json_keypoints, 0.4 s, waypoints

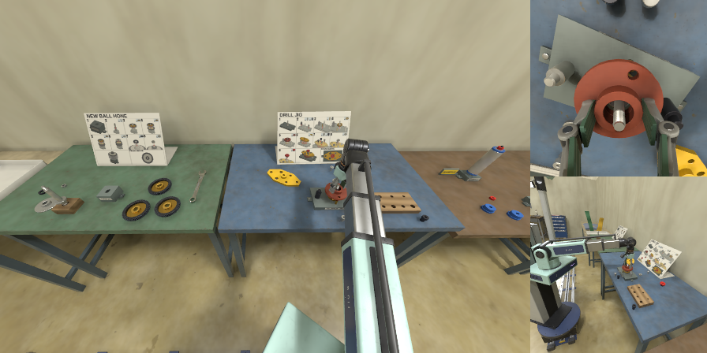R 666 242 89, 0 1 -100, -86 51 0, 51. Base. Camera 23 216 716, 58 40 -71, 56 -83 0
{"arm": {"points": [665.7, 241.8, 209.0, 696.7, 224.3, 89.0, 635.2, 260.6, 89.1]}, "base": [0.0, 0.0, 0.000]}

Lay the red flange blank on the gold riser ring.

{"arm": {"points": [664.7, 241.6, 204.6, 691.5, 226.6, 84.6, 638.4, 258.0, 84.6]}}
